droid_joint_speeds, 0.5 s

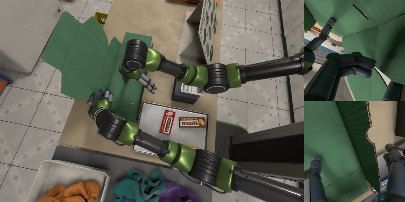R joints -10 48 68 -7 -98 -162, 688 -107 42, -34 6 -94, -93 16 34, 126, tips 0 -81 142, 12 74 147, -12 73 146. L joints -9 46 58 19 -53 -113, 828 -34 71, 27 -86 -43, 82 44 -37, 22, tips 0 60 143, 12 21 102, -12 22 106. Torso joints 435. Base. Camera 590 201 727, 3 -34 -94, -97 -24 5

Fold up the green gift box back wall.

[0.00, 0.00, 0.01, 0.00, -0.01, 0.00, 0.04, 0.000, 0.013, 0.006, 0.000, 0.000, 0.000, 0.000, 0.000, 0.000, 0.00, 0.00, 0.01, 0.00, 0.00, 0.00, 1.00, 0.000, -0.086, -0.005, 0.000, 0.000, 0.002, 0.000, 0.000, 0.000, 0.000, 0.000, 0.000, 0.000]
